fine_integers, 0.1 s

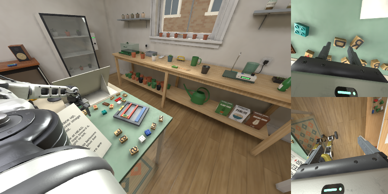R 312 -345 1241, 0 0 -100, 0 -100 0, 110. L 187 661 873, 0 0 -100, -100 -3 0, 54. Base. Head 40 36. Camera 107 56 1371, 62 52 -59, 64 -77 0
31188,-34531,124088,31411,-21,3,11000,18669,66136,87308,-22554,21862,-1,5402,0,0,0,6980,6290

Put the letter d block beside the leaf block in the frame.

31189,-34533,124082,31413,-21,1,11000,18657,65995,86408,-22556,21862,-1,5102,9,0,0,6977,6290
